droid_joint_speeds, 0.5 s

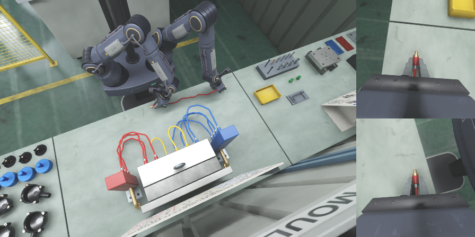R joints -69 71 -27 98 0 58 151, 304 22 15, -10 -50 -86, -98 19 0, 16. L joints 0 37 -32 120 -85 30 145, 357 463 32, 0 56 -83, 100 0 0, 15. Torso joints 510. Base. Camera 819 -55 1019, -35 16 -92, 39 92 1

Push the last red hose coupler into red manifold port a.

[-0.03, -0.11, -0.02, 0.01, -0.04, 0.07, -0.05, 1.00, -0.07, -0.09, 0.02, 0.05, 0.05, 0.06, -0.09, 1.00, 0.000, 0.000, 0.000, 0.000]
